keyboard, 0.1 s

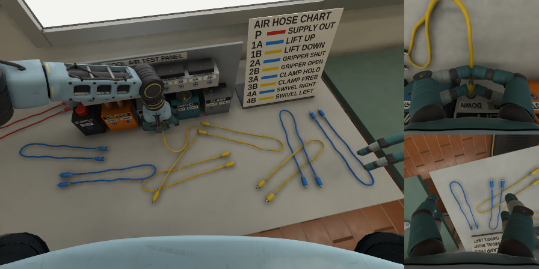R 449 425 184, 0 100 0, -100 0 0, 112, tips 19 -66 131, 19 66 131, -19 66 131, -19 -66 131. L -140 585 374, 0 100 3, -98 0 -20, 0, tips 19 7 108, 19 -7 107, -19 -12 108, -19 11 108. Base. Head 0 60. Camera 616, 0 86 51, 100 0 0

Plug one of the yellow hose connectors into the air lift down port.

L> f1 w1
